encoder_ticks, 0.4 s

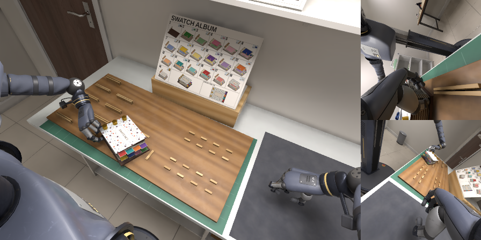R joints 70 74 -79 78 124 -81 -93, 465 -433 115, 0 0 -100, 0 100 0, 17, tips 17 24 107, 17 69 107, 6 43 74, -10 40 66, -22 39 60. L joints 68 69 -98 91 140 -79 -158, 384 277 50, 15 -58 -80, 87 46 -17, 30, tips 16 -24 124, 24 -69 126, 6 -69 125, -10 -41 66, -21 -39 60. Torso joints 694. Base. Camera 92 -241 748, 58 29 -76, 48 -87 3
2844,2891,1149,2934,3460,1131,991,17,17,24,107,17,69,107,6,43,74,-10,40,66,-22,39,60,2827,2831,939,3085,3642,1151,248,30,16,-24,124,24,-69,126,6,-69,125,-10,-41,66,-21,-39,60,694,0,0,2048

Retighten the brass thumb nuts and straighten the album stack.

2844,2891,1149,2934,3460,1131,991,17,17,23,107,17,69,107,6,43,74,-10,40,65,-21,39,59,2821,2837,941,3095,3647,1166,248,29,15,-24,125,24,-69,126,6,-69,125,-10,-41,66,-21,-39,60,694,0,0,2048
